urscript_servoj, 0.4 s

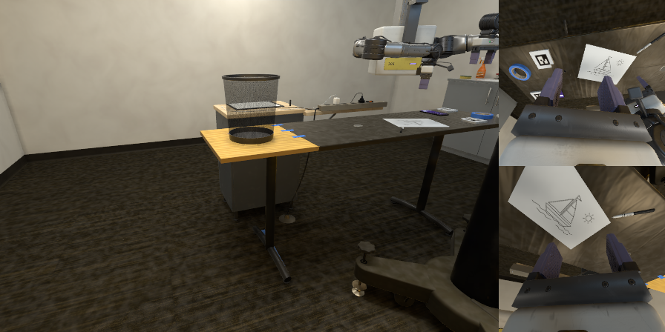R joints 88 10 -93 123 87 -89 48, 315 44 953, 0 -1 -100, 91 -42 0, 75. L joints 110 60 -94 130 106 -94 78, 383 250 1077, 0 0 -100, 14 -99 0, 60. Torso joints 291. Base. Camera 1952 -685 1111, -92 -13 -37, -13 99 -1
servoj([1.5421, 0.1679, -1.6198, 2.1411, 1.5224, -1.5464, 0.8317]) # right
rq_move(52) # right
servoj([1.9158, 1.0513, -1.6397, 2.2627, 1.8473, -1.6374, 1.3591]) # left
rq_move(92) # left
set_torso([0.291])
set_base([0.000, 0.000, 0.0000])

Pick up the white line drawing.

servoj([1.4813, 0.1035, -1.7236, 2.1613, 1.4091, -1.4876, 0.6315]) # right
rq_move(39) # right
servoj([1.9087, 1.0537, -1.6443, 2.2660, 1.8375, -1.6314, 1.3586]) # left
set_torso([0.296])
set_base([0.000, 0.000, -0.0001])
